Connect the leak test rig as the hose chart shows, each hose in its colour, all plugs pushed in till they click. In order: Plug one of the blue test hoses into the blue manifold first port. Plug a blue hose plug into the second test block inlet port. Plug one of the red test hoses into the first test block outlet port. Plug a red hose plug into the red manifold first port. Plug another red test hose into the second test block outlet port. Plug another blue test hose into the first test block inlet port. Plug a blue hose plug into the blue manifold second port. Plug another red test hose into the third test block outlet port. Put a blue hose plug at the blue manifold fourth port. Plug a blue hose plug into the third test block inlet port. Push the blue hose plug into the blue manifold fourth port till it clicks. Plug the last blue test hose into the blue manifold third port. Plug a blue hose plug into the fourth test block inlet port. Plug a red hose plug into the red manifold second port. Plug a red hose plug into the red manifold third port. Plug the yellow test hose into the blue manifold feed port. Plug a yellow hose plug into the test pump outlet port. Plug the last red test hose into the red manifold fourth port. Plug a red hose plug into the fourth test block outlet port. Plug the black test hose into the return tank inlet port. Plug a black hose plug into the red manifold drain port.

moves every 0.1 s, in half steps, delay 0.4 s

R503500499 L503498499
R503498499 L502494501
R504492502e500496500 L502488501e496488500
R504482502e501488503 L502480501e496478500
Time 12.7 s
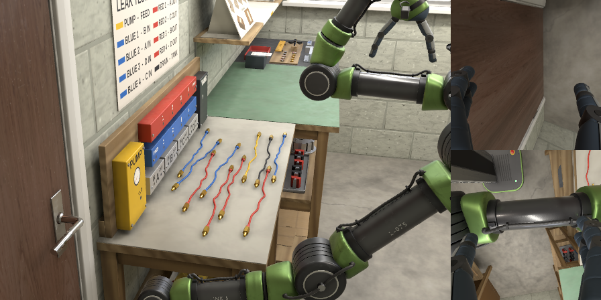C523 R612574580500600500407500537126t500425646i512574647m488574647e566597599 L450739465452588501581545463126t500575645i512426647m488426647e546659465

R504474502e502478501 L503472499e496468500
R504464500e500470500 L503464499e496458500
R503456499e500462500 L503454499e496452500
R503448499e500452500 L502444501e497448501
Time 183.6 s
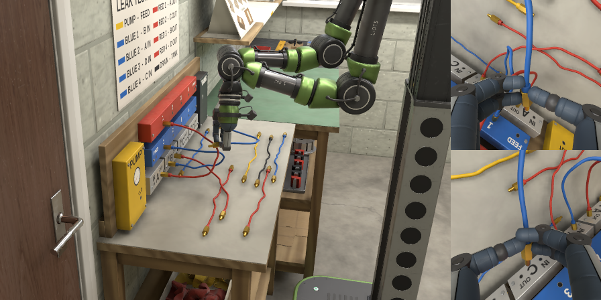C523 R496658658480586454456450426000t500491627i512498627m488513632e587597689 L494649599484594532514534407004t500511627i512491631m488489631e587603589

R455494443494482499500 L413592480493540510500
R470496463496488500500 L423578491494532508500
R482496477497492501500 L435560500494524508500
R493498491 L451536507
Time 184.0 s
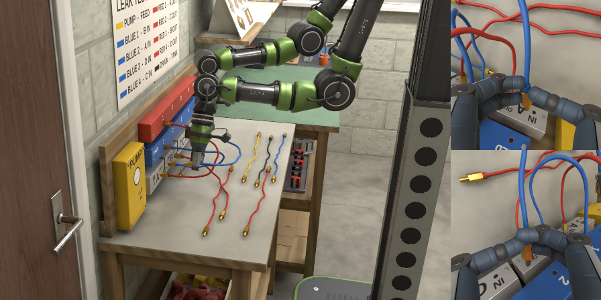C523 R481658641489583445470445422000t500491627i512498627m488513632e566585681 L477662590490595530489529405004t500511627i512491631m488489631e573600588

L467516510
R502496501 L483502508
L494498504t500491495i500511493m500510494
Lt500493497i500509495m500508495
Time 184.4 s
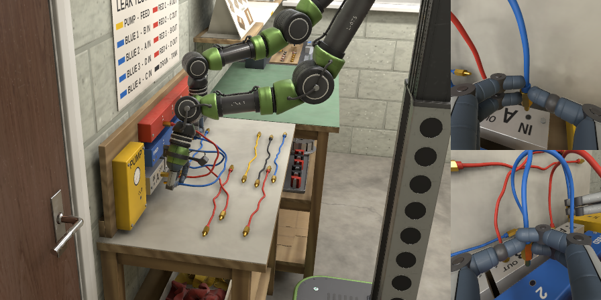C523 R476658634494582443476443421000t500491627i512498627m488513632e555574676 L463676588492595529470526408004t500511627i512491631m488489631e558595588

hold
hold
hold
hold
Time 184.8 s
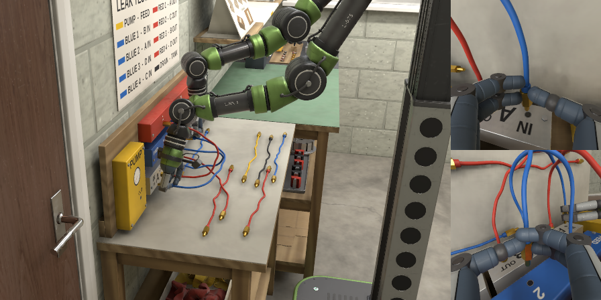C523 R475658634494582442477443421000t500491627i512498627m488513632e553573675 L460677588491595529469525408004t500511627i512491631m488489631e553593588

R504496506 L505498504500502500500
R506496507
hold
hold
hold
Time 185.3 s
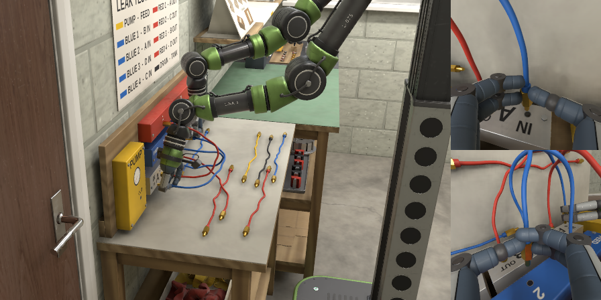C523 R475658634494582442476443421000t500491627i512498627m488513632e553572675 L460677588491595529469525408004t500511627i512491632m488489631e553593588

L496496500501500503500
L487494501
L482496501501500503500
L481498503
L483498504499500502500
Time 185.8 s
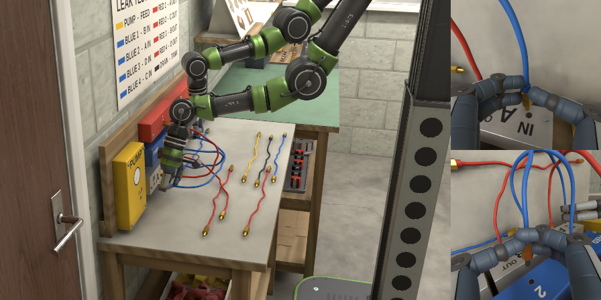C523 R476658634494582442476443421000t500491627i512498627m488513632e554573676 L460677589491595529468525409004t500511627i512491632m488489631e553593588

L485496504
Lt500492496i500510494m500509495
L494496504t500491495i500511493m500510494
Lt500490494i500512492m500511493
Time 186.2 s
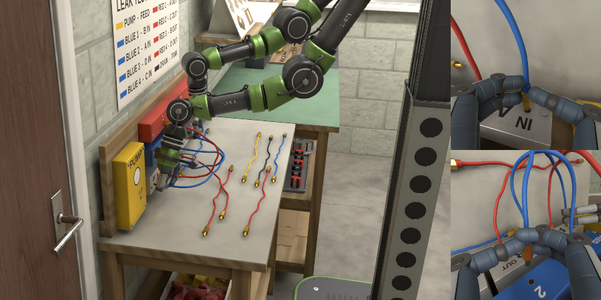C523 R476658634494582442476443421000t500491627i512498627m488513632e554573676 L457677589490595530468525409004t500511627i512491632m488489631e550591588

Lt500489494
hold
Lm500512493
L495496502
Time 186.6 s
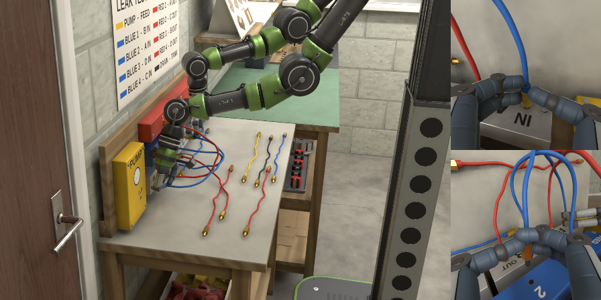C523 R476658634494582442476443421000t500491627i512498627m488513632e554573676 L455677589490595529468525409004t500511627i512491632m488489631e548590588

L489496504
L485496504
L482494505
L478494506
L476494505
L479494504
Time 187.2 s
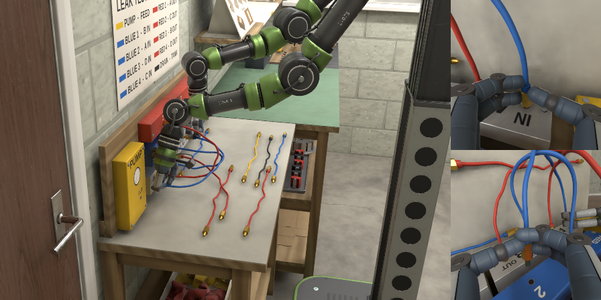C523 R476657634494582442476443421000t500491627i512498627m488513632e554573676 L455677589490595529468525409004t500511627i512490632m488489631e547590588

hold
hold
hold
R499500502502498501500 L491494500
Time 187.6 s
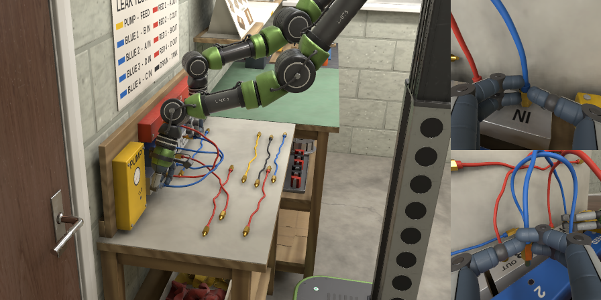C523 R476657634494582442477443421000t500491627i512498627m488513632e553573676 L453677589491595529468525409004t500510626i512490632m488489631e545588588

R499502502501498503500 L499496497m500512493
R500502504501494507500 L501496498t500495497i500508494m500507495
R499504506502492512500 L501494498t500504501i500498498m500498498
R497502507502490516500 L504488495t500510503i500491499m500492499
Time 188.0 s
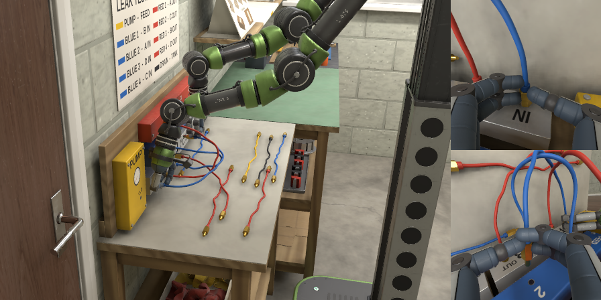C523 R476657634494582442477443421000t500491627i512498627m488513632e553572676 L453677589491595529468525409004t500510626i512490632m488489631e544587588

R491502507504490517500 L509480493t500512504i500491499m500491500
R485500509503492514500 L525468487i500492499m500492500
R483500510 L540456483t500504501i500496500m500497500
R483498510500498504500 L557444475502500501500i500499500
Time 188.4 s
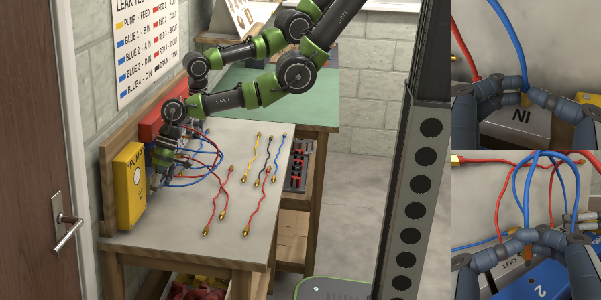C523 R475658635493582443481443420000t500491627i512498627m488513632e555575676 L453677589490595529467525409005t500510626i512489632m488488631e546589588

R485498509 L573436473504500502500t500499500
L586430472
L595426472506502502500
L602424470506502501500
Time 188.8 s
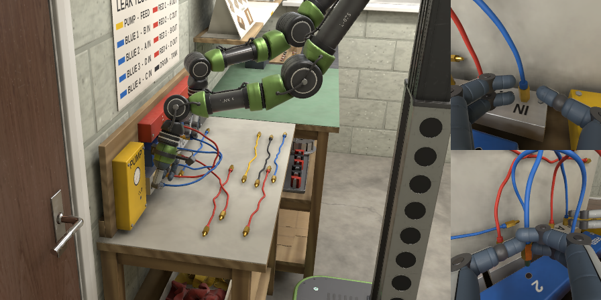C523 R473659636489582444489443419000t500491627i512498627m488513632e557576676 L456673587490595529468524409025t500522630i512480631m488479631e552592587

L608422467506502501500
L614422464506502501500
L615422461506502502500
L612420457506502502500
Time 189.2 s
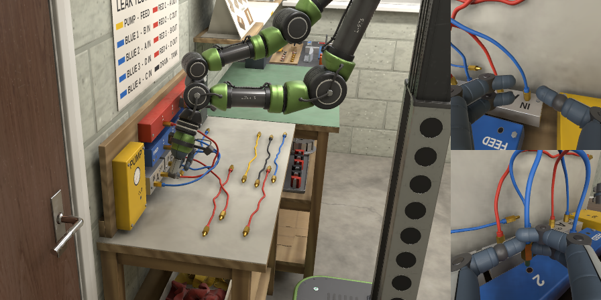C523 R470659637488582444490443419000t500491627i512498627m488513632e554573676 L469661582488594531467526409024t500521630i512480631m488480631e568599586

R503498503 L609418456506502501500
L603416458506500501500
L598414460506500501500
L599418463506502501500
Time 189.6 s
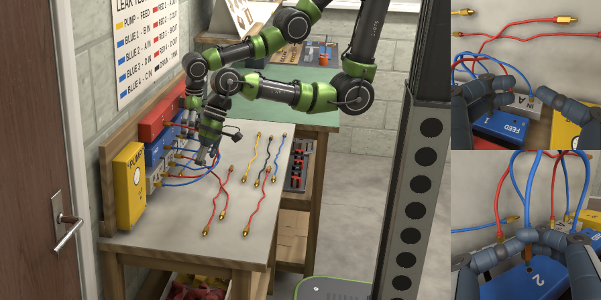C523 R470659637488582444490443419000t500491627i512498627m488513632e554573676 L488648576487593534466528410024t500521630i512480631m488480631e586602586

L599424467506502501500
L592432470
L578440475504500502500
L560454483
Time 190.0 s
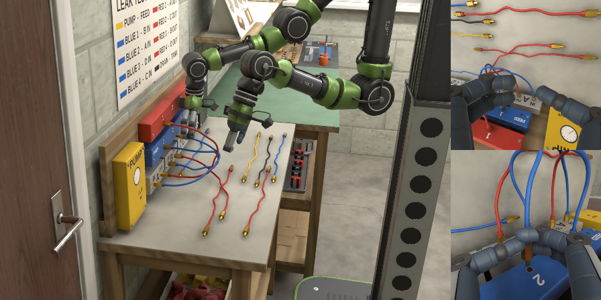C523 R470659637488582444490443419000t500491627i512498627m488513632e553573676 L506634568486592538466531411024t500521630i512480631m488480631e598603588

L542470490
L523484497503502499500
hold
hold
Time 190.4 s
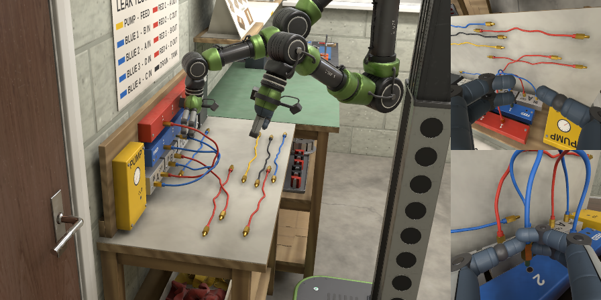C523 R470659637488582444490443419000t500491627i512498627m488513632e553573676 L521621563485590540465533412024t500521630i512480631m488480631e605602592

hold
R494498498
R488498497499498502500
R484496497 L504498502
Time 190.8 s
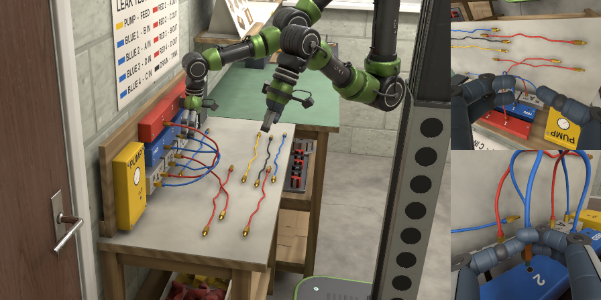C523 R470659637488582444490443419000t500491627i512498627m488513632e553573676 L526618561485590542464534413024t500521630i512480631m488480631e606602594

R484496502501500503500
R485496504500502504500
R484496506501504507500
R484496506
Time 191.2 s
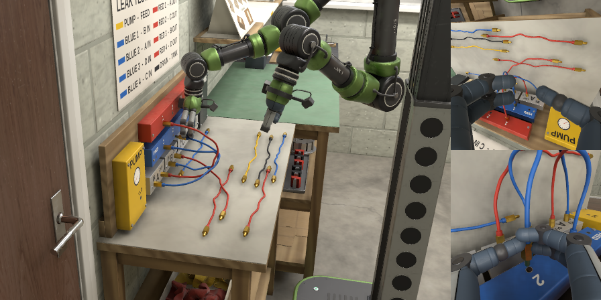C523 R469659636488582444490443419000t500491627i512498627m488513632e551571676 L526618561485590542464535413024t500521630i512480631m488480631e606602594

R486494507500504504500
hold
hold
hold
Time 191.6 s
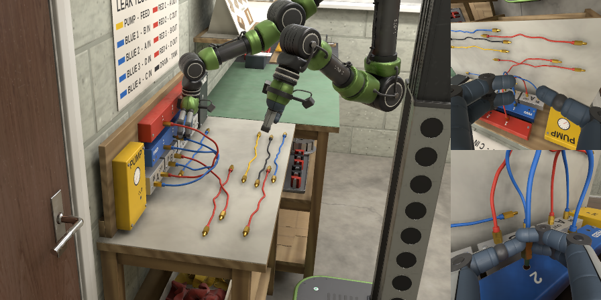C523 R467659636487582444491443419000t500491627i512497627m488513632e548567675 L527618561485590542464535413024t500521630i512480631m488480631e606602594

hold
hold
R495496507499504506500
R490494509500508511500
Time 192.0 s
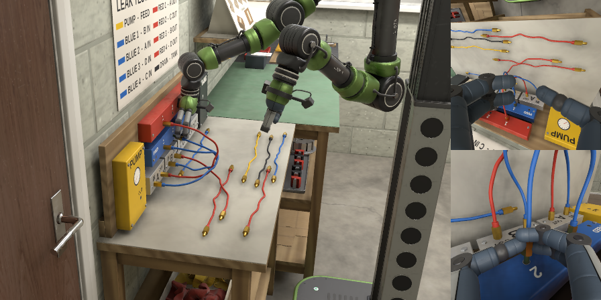C523 R465659636485582444491443419000t500492627i512497627m488513632e547565675 L526618561485590542464535413024t500521630i512480631m488480631e606602594

R485494509502508512500
R483492508500506509500
R479494508499504508500
R477496507499502508500
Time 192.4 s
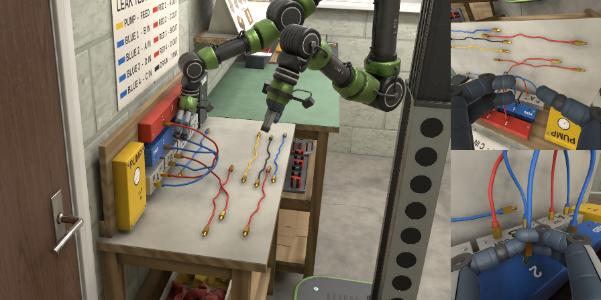C523 R465659636484582444491443419000t500492627i512497627m488513632e548566675 L526618561485590542464535413024t500521630i512480631m488480631e606602594

Rt500510494i500496499m500485491
L499500502
hold
R497494503
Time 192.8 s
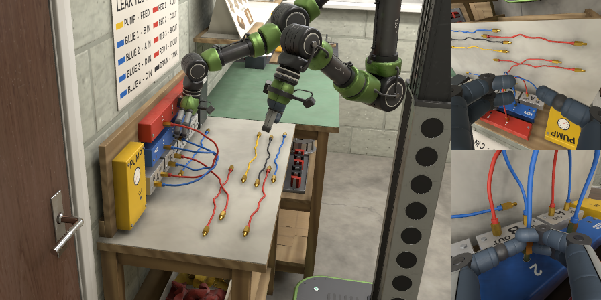C523 R464659637478581445491443419000t500492627i512497626m488513633e551570675 L527617561485590542464535413024t500521630i512480631m488480631e606602594

hold
Rt500511493
hold
R497496501500500500500
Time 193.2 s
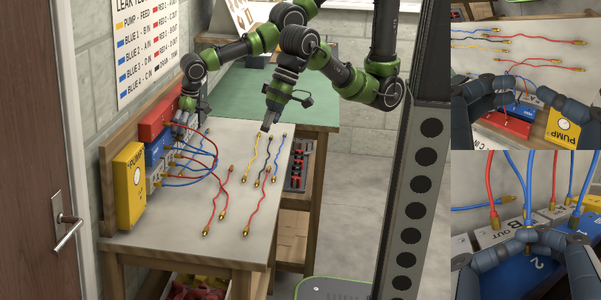C523 R462659637476580445492442419000t500492627i512497626m488513633e550569675 L526618561485590542464535413024t500521630i512480631m488480631e605602594

R497494501500500496500t500510493m500487492
Rt500505497i500498499m500494497
R497494501500500496500t500499500i500501500m500501500
Rt500498500i500502500m500502500
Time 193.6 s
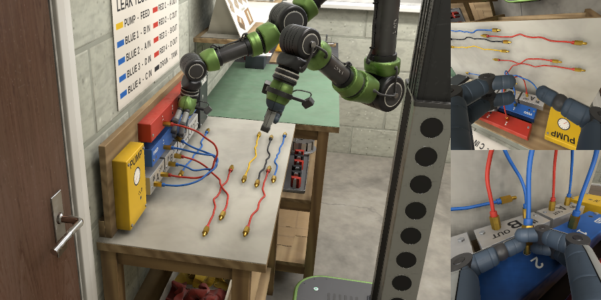C523 R462659637476580445492442419000t500491627i512497627m488512633e550569675 L526618561485590542464535413024t500521630i512480631m488480631e606602594

Rt500497500i500503500m500504500
Rt500496500i500504500m500505500
Rt500490501i500512501m500511499
Rt500491502i500518503m500512499
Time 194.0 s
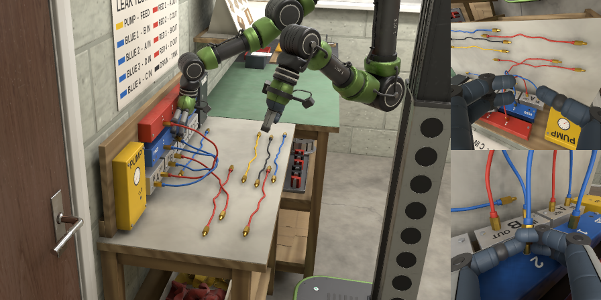C523 R462659637479581445491442419000t500491627i512497627m488513633e546564674 L526618561485590542464535413024t500521630i512480631m488480631e606602594

Rm500511499
Ri500512502m500508499
hold
R507488505i500503501
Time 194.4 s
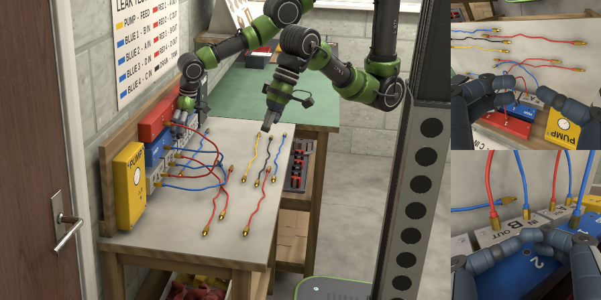C523 R461659637479581445491443419010t500484628i512505627m488517631e545562674 L526618561485590542464535413024t500521630i512480631m488480631e606602594

R515476511m500502501
R523466517i500501501m500500501
R532462521
R533466519m500495500
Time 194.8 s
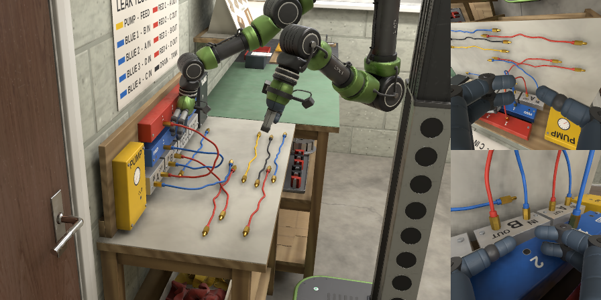C523 R461659637478581445491442419025t500480629i512519630m488525630e545562674 L526618561485590542464535413024t500521630i512480631m488480631e606602594

R525478513m500494500
hold
hold
hold
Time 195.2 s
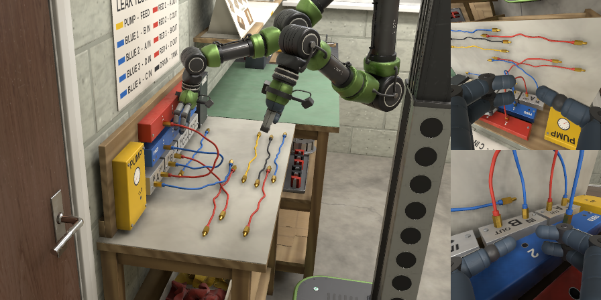C523 R464654640478581445491443419026t500480629i512520631m488526630e554574677 L526618561485590542464535413024t500521630i512480631m488480631e606602594

hold
R504498502
R507498503
R514500504502502501500
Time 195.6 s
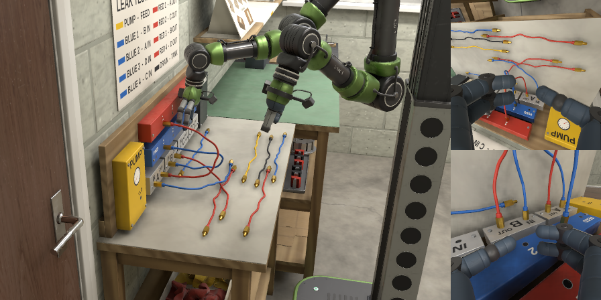C523 R466652641479581445491443419023t500480629i512520631m488520630e558579679 L526618561485590542464535413024t500521630i512480631m488480631e606602594

R521504507504508500500
R532508512507518499500
R542512518511530496500
R552522525512542492500
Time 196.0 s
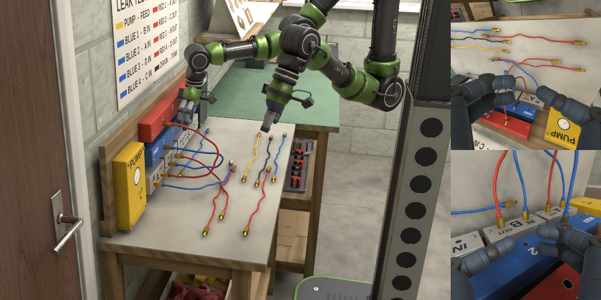C523 R467652641479581445491442419023t500480629i512520631m488520630e559579679 L526618561485590542464535413024t500521630i512480631m488480631e606602594

R558526532516550489500
R559528535516556487500
R559526535517558486500
R557528534515560485500
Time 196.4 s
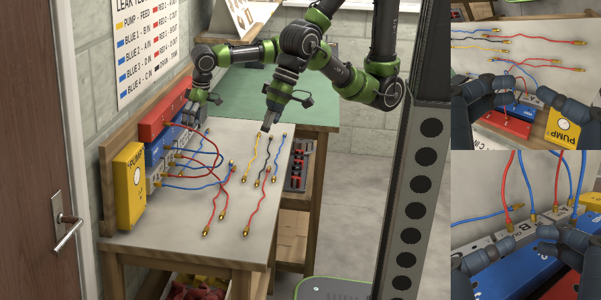C523 R472654643474584452480447418023t500480629i512520631m488520630e564583679 L526618561485590542464535413024t500521630i512480631m488480631e606602594

R557528534512560481500
R555526535511560481500
R556526537509560480500
R554528541508560477500
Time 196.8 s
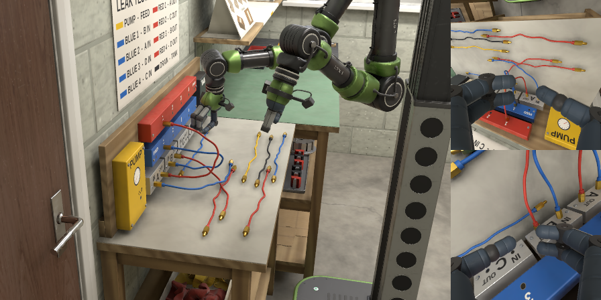C523 R481659649467590470450457425023t500480629i512520631m488520630e571588679 L526618561485590542464535413024t500521630i512480631m488480631e606602594

R553530543505560478500
R551530542503560477500
R553530538501560477500
R552528536499560478500
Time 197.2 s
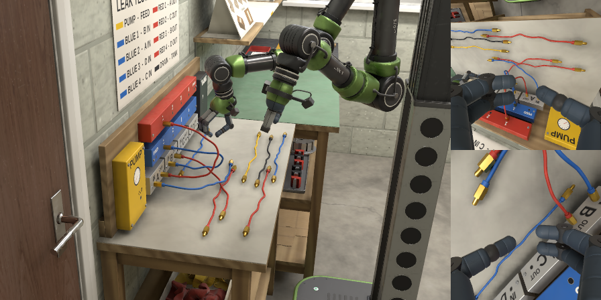C523 R491664656470595488422468446023t500480629i512520631m488520630e574590680 L526618561485590542464535413024t500521630i512480631m488480631e606602594

R551524533498556480500
R548520530497552481500
R540516524496542483500
R531512518497530488500
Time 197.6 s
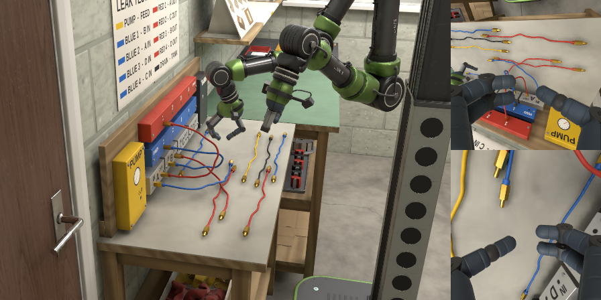C523 R500670663481598499404481478023t500480629i512520631m488520630e574590682 L526618561485590542464535413024t500521630i512480631m488480631e606602594

R520508513496518494500
hold
R506500502498504499500
hold
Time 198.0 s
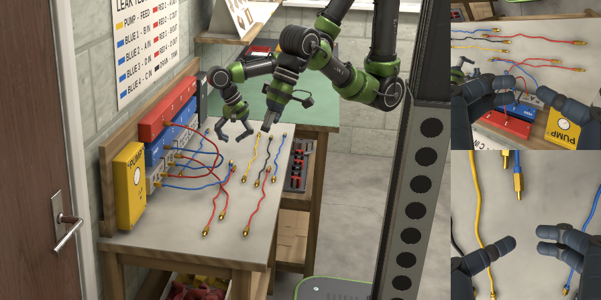C523 R507673668492600502401492507023t500480629i512520631m488520630e575591685 L526618561485590542464535413024t500521630i512480631m488480631e606602594

hold
hold
hold
hold
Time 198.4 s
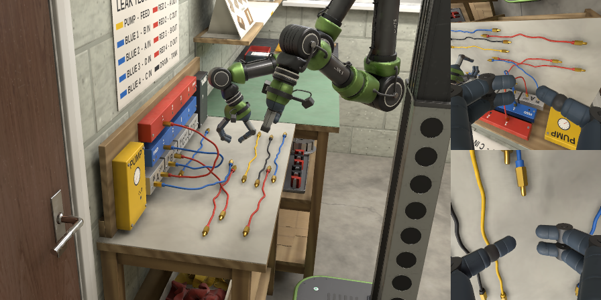C523 R509674669494600501401494513023t500480629i512520631m488520630e576592687 L526618561485590542464535413024t500521630i512480631m488480631e606602594

R500500500
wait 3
B500501500
B500508500
B500521500
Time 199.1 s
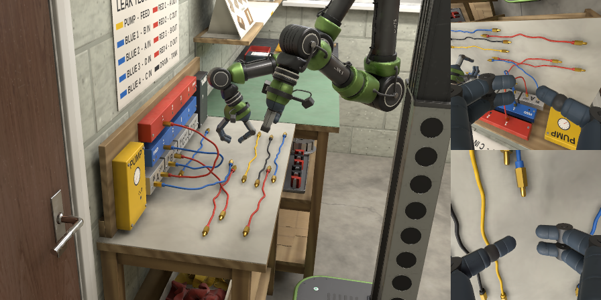C523 R509674668494600501401494513023t500480629i512520631m488520630e576592686 L526618561485590542464535413024t500521630i512480631m488480631e606602594

B500534499
B500541499
B500539500
B500528500
B500512500
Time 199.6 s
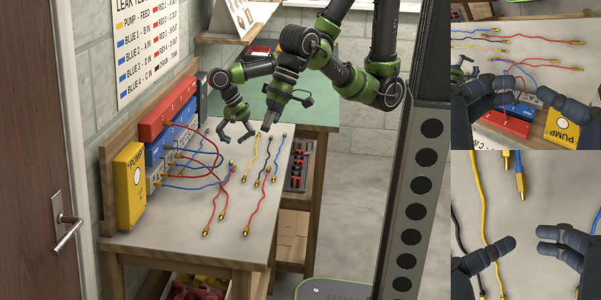C523 R508675666494600500401494513023t500480629i512520631m488520630e575592683 L526617559485590541464534413024t500521630i512480631m488480631e605602590

hold
hold
hold
hold
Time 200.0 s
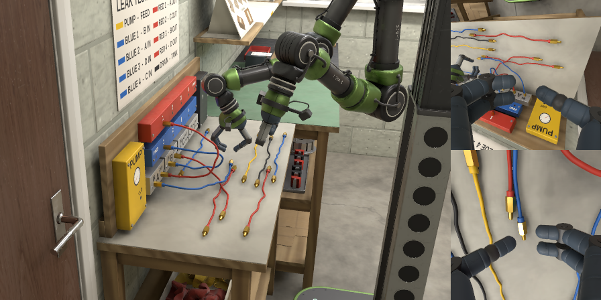C523 R504674648494600502401494513023t500480629i512520631m488520630e571592667 L521619540485589543464535414024t500521630i512480631m488480631e601602575

hold
hold
hold
hold
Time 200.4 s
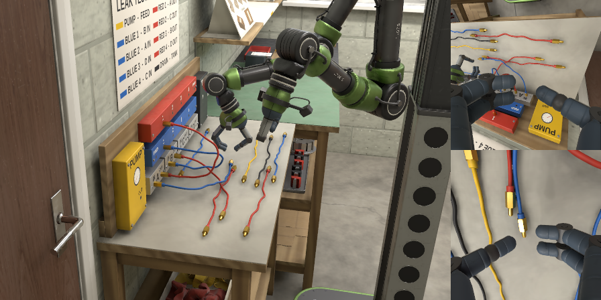C523 R505675652494600500401494514023t500480629i512520631m488520630e572592668 L523617545485590541464534413024t500521630i512480631m488480631e602602575

hold
hold
hold
hold
